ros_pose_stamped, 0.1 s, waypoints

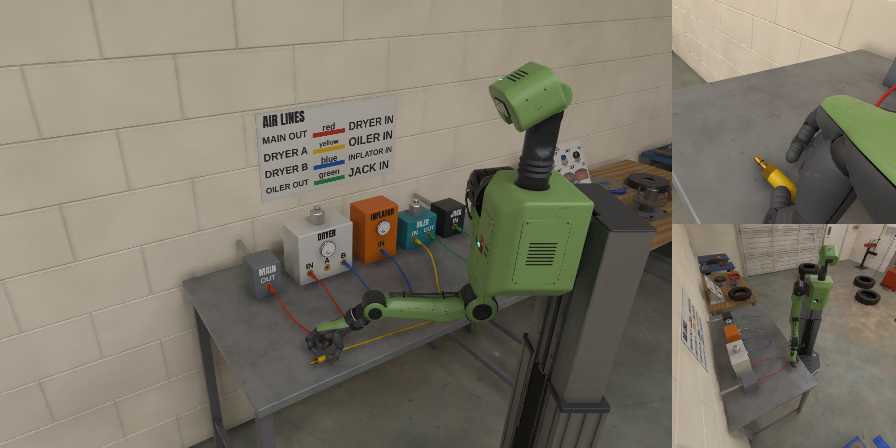R 497 -145 12, 26 34 -90, 88 -46 8, 15, tips 17 26 106, 17 68 107, 7 43 74, -10 40 66. Base. Camera 450 934 986, 0 -89 -45, -100 0 0
pose: {position: {x: 0.4972, y: -0.1454, z: 0.0122}, orientation: {x: -0.830, y: -0.512, z: -0.206, w: 0.076}}
gripper: {position: 0.0149}
thumb: {thumb_x: 0.0170, thumb_y: 0.0258, thumb_z: 0.1062}
index: {index_x: 0.0174, index_y: 0.0682, index_z: 0.1073}
middle: {middle_x: 0.0066, middle_y: 0.0432, middle_z: 0.0740}
ring: {ring_x: -0.0100, ring_y: 0.0405, ring_z: 0.0659}
base: {forward: 0.0000, left: 0.0000, turn_left: 0.000}

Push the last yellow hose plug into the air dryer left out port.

pose: {position: {x: 0.4972, y: -0.1434, z: -0.0038}, orientation: {x: -0.832, y: -0.510, z: -0.201, w: 0.084}}
thumb: {thumb_x: 0.0177, thumb_y: 0.0259, thumb_z: 0.1062}
index: {index_x: 0.0174, index_y: 0.0683, index_z: 0.1072}
ring: {ring_x: -0.0100, ring_y: 0.0405, ring_z: 0.0660}
base: {forward: -0.0003, left: 0.0000, turn_left: 0.001}
